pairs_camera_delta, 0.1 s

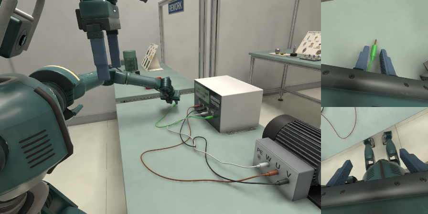R -105 -83 427, 6 92 38, 2 38 -93, 110. L 81 -30 1233, 27 39 88, 95 7 -32, 26. Base. Camera 469, -6 -92 -38

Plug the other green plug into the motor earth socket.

R: position x=+0 y=+0 z=+0 | L: position x=+2 y=+2 z=+5 rotation rx=+0.4 ry=+0.7 rz=+0.4 | base forward=+0 left=+0 turn_left=+0.0
